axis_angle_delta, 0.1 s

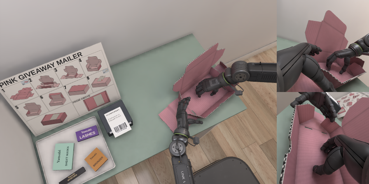R 532 24 794, -4 3 -100, 36 93 1, 46, tips 13 8 104, 18 67 105, 3 68 104, -11 69 102, -23 71 92. L 479 130 844, 19 -93 -31, -95 -9 -29, 81, tips 10 24 97, 19 -95 102, 4 -97 104, -12 -100 98, -28 -97 79. Base. Camera 296 489 1738, 38 -17 -91, -43 -90 0

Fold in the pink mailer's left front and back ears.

right position: -0.1 -0.1 -0.9; rotation: 0.75 0.65 0.10 0.4; gripper: 4.3; thumb: 0.0 0.4 0.1; index: 0.0 -0.1 0.0; middle: 0.0 0.0 0.1; ring: 0.0 0.1 0.0; little: 0.0 0.1 0.0
left position: 0.1 0.0 -0.1; rotation: -0.33 0.91 -0.25 0.4; thumb: 0.0 0.2 -0.1; middle: 0.0 0.0 0.0; ring: 0.3 0.4 0.3; little: -0.1 -0.1 -0.1
base: 0.0 0.0 0.0
